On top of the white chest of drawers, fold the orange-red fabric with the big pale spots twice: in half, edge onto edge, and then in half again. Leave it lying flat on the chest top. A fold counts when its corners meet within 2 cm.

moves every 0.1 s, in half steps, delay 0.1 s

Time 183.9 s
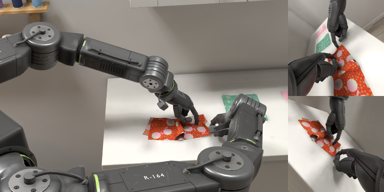C536 R546687449500600501483499599000t527566579i525594601m505534554r492532549l482532545e526627359 L517685468484599505405486473000t528434579i524407601m505466553r491468550l482469546e430616464

Ri500498501
Ri500497501
hold
R498500498i499497501
R499502496
hold
R499504496i499497501 L498498500500498500500
L498498502500496500500
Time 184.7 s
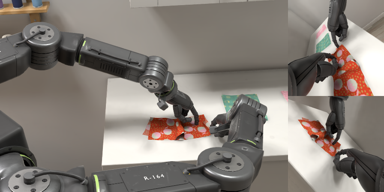C536 R547688448500600501483499599000t527566579i524594601m505534554r492532549l482532545e526627358 L517685468484599505405486472000t528434579i524407601m505466553r491468550l482469546e430616464

Ri499496502 L497500504500492500500
Ri499495502 L497500504500488500500
R498502498 L497500504500484500500
L497498504500484500500
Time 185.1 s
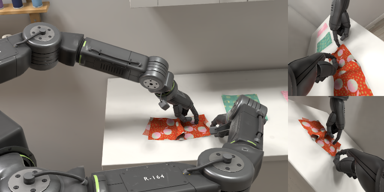C536 R547688448500600501483499599000t527566579i524594601m505534554r492532549l482532545e526627358 L517685468484599504406486468000t528434579i524407601m505466553r491468550l482469546e430616464

Ri499494502 L497498504500486500500i500501501
hold
hold
hold
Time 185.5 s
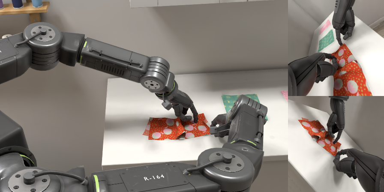C536 R547688448500600501483499599000t527566579i524593602m505534554r492532549l482532545e526627358 L517685469484599503409486461000t528434579i525408602m505466553r491468550l482469546e431616463

Ri499494502
hold
R498500498 Li499500500
R499496496
R501496492
R503498490
R505500491
R505502493i499498501
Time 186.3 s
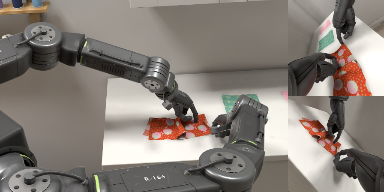C536 R547687448500600501483499599000t527566579i524590603m505534554r492532549l482532545e527627357 L518685469484599503409486461000t528434579i524407602m505466553r491468550l482469546e431616463

R503504494i499499500 Li500501500
hold
R498504498i499499500 L498500502500496500500
L499500504500492500500
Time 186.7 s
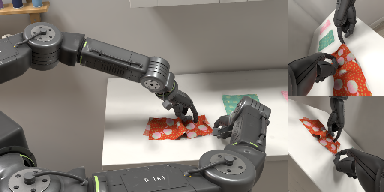C536 R548688447500600501483499599000t527566579i524591602m505534554r492532549l482532545e527627357 L517685469483599503409486461000t528434579i524408602m505466553r491468550l482469546e431616463

L501500504500488500500
L501500504500486500500
L501500504500484500500
L499500504500486500500
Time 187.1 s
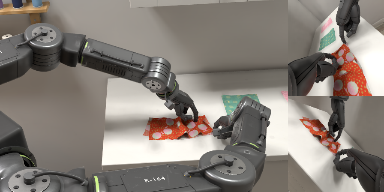C536 R548688446500600501483499599000t527566579i524592602m505534554r492532549l482532545e527627357 L518685469483599502411486456000t528434579i524408602m505466553r491468550l482469546e432616462

L499500504500490500500
hold
Ri499498501 Li499499500
hold
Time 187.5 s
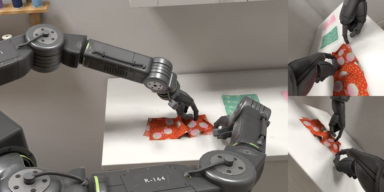C536 R548688446500600501483499599000t527566579i524592602m505534554r492532549l482532545e527627357 L518685470483599501414486450000t528434579i524408602m505466553r491468550l482469546e433617461

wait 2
L498500498
Ri499498501 L499500494
L499500492i500501500
L499500490
hold
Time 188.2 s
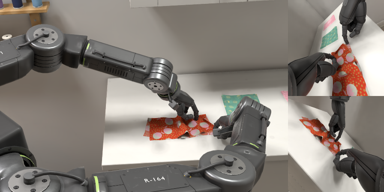C536 R548688446500600501483499599000t527566579i524592602m505534554r492532549l482532545e527627357 L519685469483599501414486450000t528434579i523407602m505466553r491468550l482469546e433617461

Ri499499501 Li501501500
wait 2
Ri499500500
L496498499
L496494499
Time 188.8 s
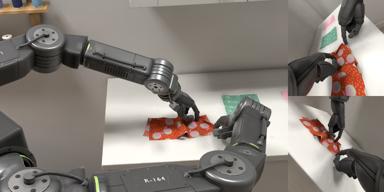C536 R548687446500600501483499599000t527566579i524593602m505534554r492532549l482532545e527627357 L519685468483599501415486450000t528434579i524408602m505466553r491468550l482469546e433617461

L498488500
L500482502
L503478505
Ri500499500 L511478510
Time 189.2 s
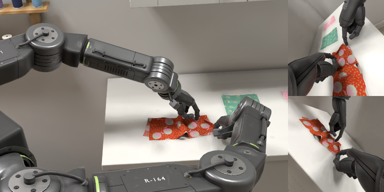C536 R548688446500600501483499599000t527566579i524593602m505534554r492532549l482532545e527627357 L519683469483599501415486450000t528434579i524408602m505466553r491468550l482469546e433615461

L518482513
Ri500498500 L524488514
L522496513
L515498508
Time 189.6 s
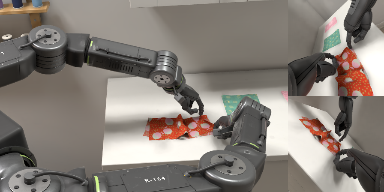C536 R548688447500600501483499599000t527566579i524593601m505534554r492532549l482532545e527627357 L523680471483599500415485450000t528434579i524408602m505466553r491468550l482469546e435616459

Ri500497501 L505500505i500499500
hold
hold
Ri499496502
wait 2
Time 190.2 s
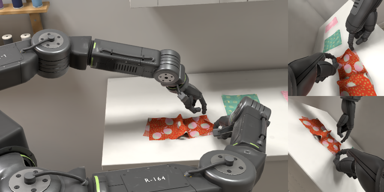C536 R548688447500600501483499599000t527566579i524593602m505534554r492532549l482532545e527627357 L524681472483599501415486450000t528434579i524407602m505466553r491468550l482469546e437617456

hold
L494498499
hold
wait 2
L500506500
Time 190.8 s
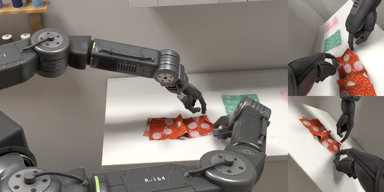C536 R548688447500600501483499599000t527566579i524593602m505534554r492532549l482532545e527627357 L524681471483599501415486450000t528434579i524407602m505466553r491468550l482469546e437617456

Ri500496502 L502514502
L502520502e510528485
L500518500e506528489
Ri500497501 L498516500e501528492
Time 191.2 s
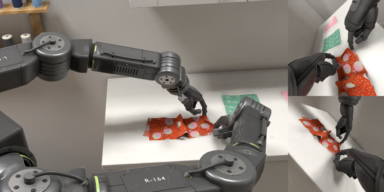C536 R548687447500600501483499599000t527566579i524592602m505534554r492532549l482532545e527627357 L525683472483599501415486450000t528434579i524407602m505466553r491468550l482469546e438619455

Ri500496501 L498512500
R498500498
R499496496i500497501
R503490490 Li500501500
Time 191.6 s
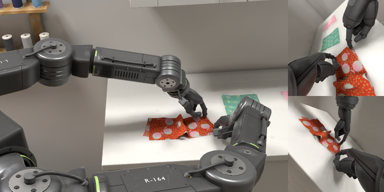C536 R548687446500600501483499599000t527566579i525592602m505534554r492532549l482532545e527627357 L525685472483599500415486450000t528434579i524407602m505466553r491468550l482469546e438623454

R506482487
R506472487
R503466492i500501499 Li500500501
R493464505i500502499
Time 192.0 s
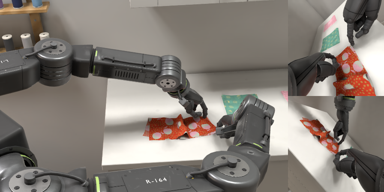C536 R550685444500600500483500599000t527566579i524590603m505534554r492532549l482532545e527626355 L525685472483599501415486450000t528434579i524408601m505466553r491468550l482469546e438622454

R483468518i500503499
R474480528
R469494532
R472508528 Li499501500
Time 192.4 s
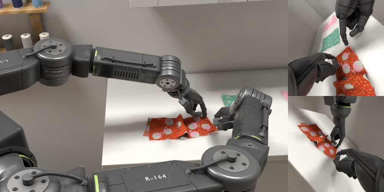C536 R547680448500600500483500599000t527566579i524593602m505534554r492532549l482532545e527624356 L525685472483599501414486450000t528434579i524407602m505466553r491468550l482469546e438622455

R479514521
R486510512e493502517
R493504505 Li500501500
hold
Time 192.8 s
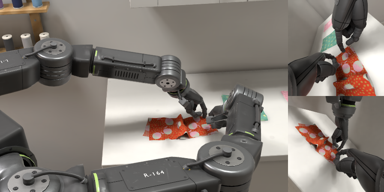C536 R545682451500600500483500599000t527566579i524593602m505534554r492532549l482532545e526625359 L525685472483599501414486450000t528434579i524408602m505466553r491468550l482469546e438622454

L494500499
hold
L494498499
L496490499i500501500
L494478499e495500503
L488458496500504500500e485492518
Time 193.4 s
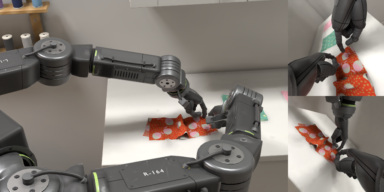C536 R544682451500600500483500599000t527566579i524593602m505534554r492532549l482532545e526624360 L525685472483599501415486450000t528434579i524408602m505466553r491468550l482469546e438622455

R494494499 L475440492500506500500i500499500
R484478500 L452432485500510500500
R469458503 L428434479500512500500
R445448506 L409446472500512500500
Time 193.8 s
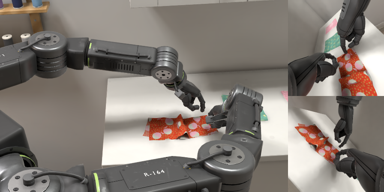C536 R544682451500600500483500599000t527566579i524593602m505534554r492532549l482532545e527624359 L522677471484599502413486453000t528434579i524408602m505466553r491468550l482469546e433619461

R422450511500498500500e505464497 L398460469498512500500e415458568
R403464512 L392476468498514502500
R395476515 L390488467498514502500
R393490514500498500500 L390502467497514504500
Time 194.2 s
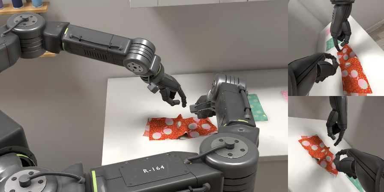C536 R531673453500600500483500598000t527566579i524593602m505534554r492532549l482532545e528617358 L504669466485599504409488460000t528434579i524408602m505466553r491468550l482469546e414611476

R393502514500496500500 L392514466497512504500
R395516513e492494529 L398530467497512504500e425508531
R401528512e489498531 L405546470498512502500
R422538509500498502500 L429556475498512502500
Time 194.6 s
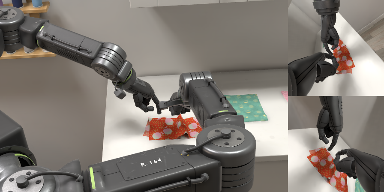C536 R515673456501600500481500598000t527566579i524593602m505534554r492532549l482532545e527615360 L488670461485599504407487466000t528434579i524408602m505466553r491468550l482469546e404611480

R447544506500498502500 L452558483498510502500
R471532502 L477542491
R488518498
R496504497
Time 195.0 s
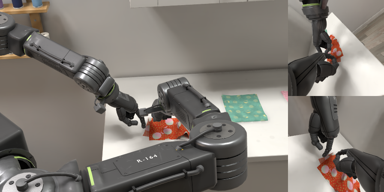C536 R504681458500600500480500598000t527566579i524593602m505534554r492532549l482532545e525617364 L479680458485599504405486472000t528434579i524408602m505466553r491468550l482469546e397616483

hold
hold
hold
hold
R500500498
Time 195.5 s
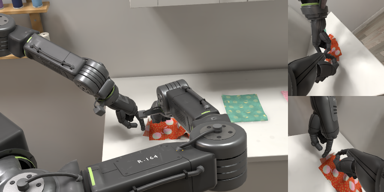C536 R504681457500600500480500598000t527566579i524593602m505534554r492532549l482532545e525617364 L478680458484599504405486472000t528434579i524408602m505466553r491468550l482469546e397616483

L500500500
R500500498
hold
L500498498
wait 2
R501502494 L498508498
R501506492 L498516498
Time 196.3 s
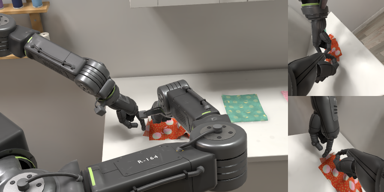C536 R504681457500600500480500598000t527566579i524593602m505534554r492532549l482532545e525617364 L479680458484599504405486472000t528434579i524408602m505466553r491468550l482469546e397616483

R501514490 L500522498
R501518490 L500520498
R501520492 L500516498
R501520496 L498512498
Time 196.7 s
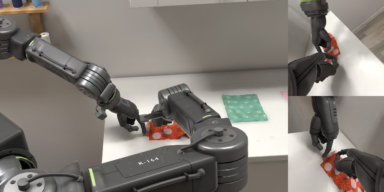C536 R505684456500600500480500598000t527566579i524593602m505534554r492532549l482532545e526619363 L479684458484599504405486472000t528434579i524408602m505466553r491468550l482469546e397619482

R500518498 L498508498
R498516498
R498510498
R498506498
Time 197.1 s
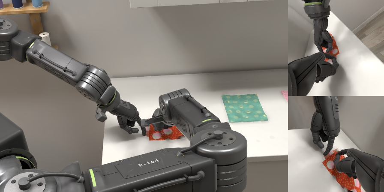C536 R505687456500600500480500598000t527566579i524593602m505534554r492532549l482532545e526620364 L479685458485599504405486472000t528434579i524407602m505466553r491468550l482469546e398619482

hold
hold
Ri500499500 Li501501500
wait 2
R498500500
hold
R497500504i499499501 L498502498i501501501
R497500506
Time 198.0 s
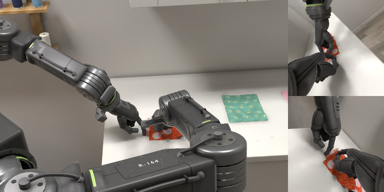C536 R505687456500600500480500598000t527566579i524592602m505534554r492532549l482532545e525621364 L479685458485599504405486472000t528434579i524407601m505466553r491468550l482469546e397619482

R497500508
R497500508
R497500510
R497500510
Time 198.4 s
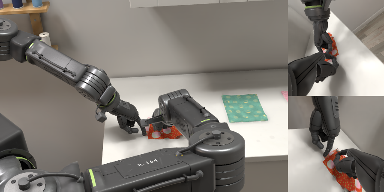C536 R505687457499600500480500598000t527566579i524592602m505534554r492532549l482532545e525621365 L479685458485599504405487472000t528434579i524407602m505466553r491468550l482469546e397620482

hold
hold
Ri500501499
hold
hold
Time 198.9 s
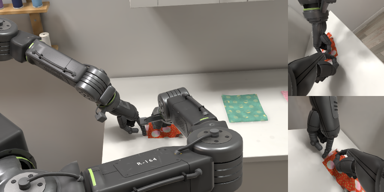C536 R504687459499600500480500598000t527566579i524591602m505534554r492532549l482532545e524621366 L479685458485599504405487472000t528434579i524407602m505466553r491468550l482469546e397620482

hold
Ri501501500
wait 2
Li500502500
Ri500499500
hold
R500500500i499499500
R498500502 Li500502501
R497500506
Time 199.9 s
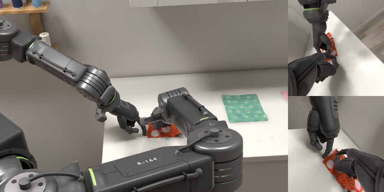C536 R505687459500600500480500598000t527566579i525592602m505534554r492532549l482532545e524621366 L479685458485599504405487472000t528434579i524407601m505466553r491468550l482469546e397620482

R497500506
R497500508
R497500508
R495500505i500501500
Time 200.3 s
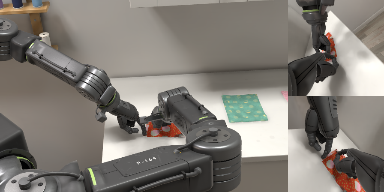C536 R504687460500600500480500598000t527566579i524592602m505534554r492532549l482532545e524622367 L479685458485599504405487472000t528434579i524407601m505466553r491468550l482469546e397620482

Li501503501
R498500500
hold
Li500503502
hold
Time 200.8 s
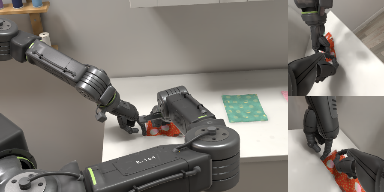C536 R504687461500600500480500598000t527566579i524592602m505534554r492532549l482532545e524622368 L479685458485599504405487472000t528434579i524407602m505466553r491468550l482469546e397620482

L498500498
Ri500500501 L496494499
L498490500i500503501
L500484498
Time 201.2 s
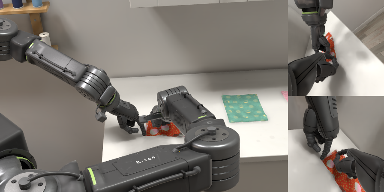C536 R504687461500600500480500598000t527566579i524593602m505534554r492532549l482532545e524622368 L479685458485599504405487472000t528434579i524408603m505466553r491468550l482469546e397619482

Ri500499500 L506484499i500499499
L514490500i500498499
L518498503
L516508502
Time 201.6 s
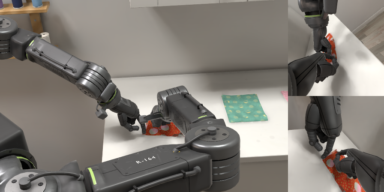C536 R504687461500600500480500598000t527566579i524593602m505534554r492532549l482532545e524622368 L480683458484599504405486472000t528434579i524409603m505466553r491468550l482469546e399618482

Ri500498500 L508512501i500499499
L502512500
R498498498 L498508500
R498494498 L498504498
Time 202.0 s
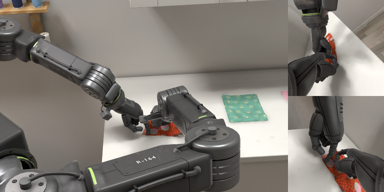C536 R504687461500600500480500598000t527566579i524593601m505534554r492532549l482532545e524622368 L482685459484599504405486472000t528434579i524408602m505466553r491468550l482469546e400619482

R497492495 L498502498
R490492497i500499501
R488496500i500500501
R489498508 Li500500501
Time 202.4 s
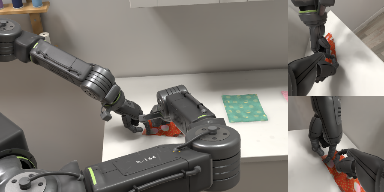C536 R504687460500600500480500598000t527566579i524592602m505534554r492532549l482532545e524621368 L482685459484599504405486472000t528434579i524408601m505466553r491468550l482469546e400620482

R494500515
R495500519i500500499
R497500520 Li501501500
R497500518
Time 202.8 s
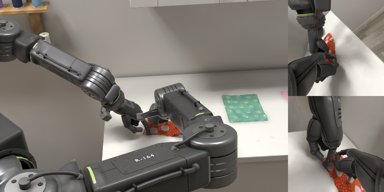C536 R502687463500600500480500598000t527566579i524592602m505534554r492532549l482532545e522622371 L482685459485599504405486472000t528434579i524407602m505466553r491468550l482469546e400620482

R498502516i500501500
R497504510
R499506506
hold
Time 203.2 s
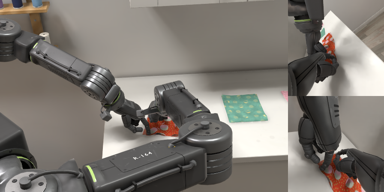C536 R502687466500600500480500598000t527566579i524593602m505534554r492532549l482532545e521622373 L482685459485599504405486472000t528434579i524407602m505466553r491468550l482469546e400620482

hold
hold
R498494498
R498484498e499486506
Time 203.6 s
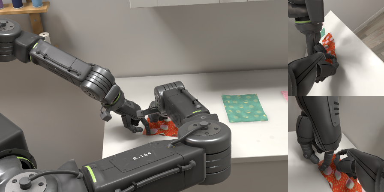C536 R502687466499600500480500598000t527566579i524592602m505534554r492532549l482532545e521623373 L482685459485599504405486472000t528434579i524407602m505466553r491468550l482469546e400620482

R498470498 L496494497
R499458496 L494484497i500501501
R510446489 L492470497
R523440481 L494456499502502500500
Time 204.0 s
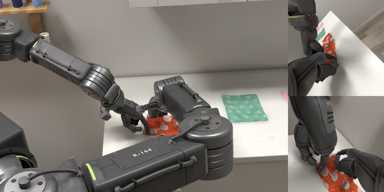C536 R502683466500600500480500598000t527566579i524593602m505534554r492532549l482532545e521620373 L482684459484599504405486472000t528434579i525408602m505466553r491468550l482469546e399619482

R549440467 L504444503505506497500i500500499
R568448451500498500500 L518438505507512491500
R585460442 L545438511508518487500
R592470437e524496437 L568446516511522483500i500499500e526474492
